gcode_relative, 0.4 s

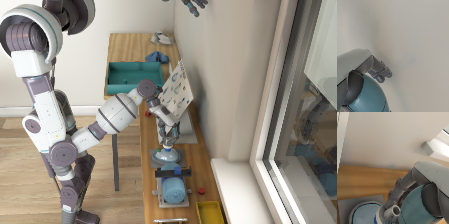R 554 -102 112, 0 -9 -100, 89 -45 4, 11, tips 20 43 152, 33 74 154, 9 74 154. L 624 169 637, 82 -6 -57, -11 -99 -4, 119, tips 21 13 152, 30 -130 154, 6 -130 154. Camera 774 -1442 1131, -14 83 -54, 98 19 4

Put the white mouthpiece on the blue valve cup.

T1 G91 G1 X-0.1 Y0.7 Z1.6 A0.0 B0.3 C-8.7 S13.1
T1 M100 (thumb) -2.3 -15.4 4.4
T1 M100 (index) 1.7 8.7 2.5
T1 M100 (middle) -0.3 8.5 3.5
